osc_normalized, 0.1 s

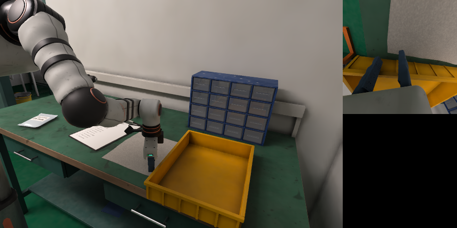R 273 -371 874, 4 0 -100, 87 49 4, 49. Camera -260 -701 1329, 83 40 -39, 45 -89 4

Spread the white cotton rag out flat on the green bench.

[-0.003, -0.001, 0.000, 0.000, 0.000, 0.000, -0.03]
